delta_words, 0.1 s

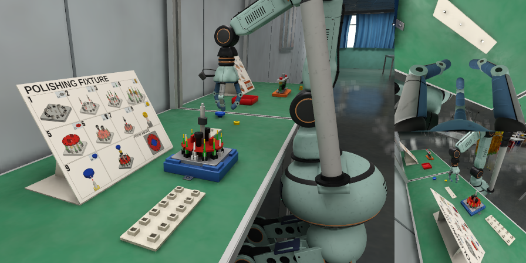R 106 221 1077, 0 100 -1, 37 1 93, 42, tips 0 -29 147, 25 14 147, -25 14 147. Base. Camera 347, 0 29 96, 100 0 0

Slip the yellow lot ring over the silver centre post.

R right 18 down 22 away 49 tipaway 1 open 1t500500500i500500500m499500500 B500500500
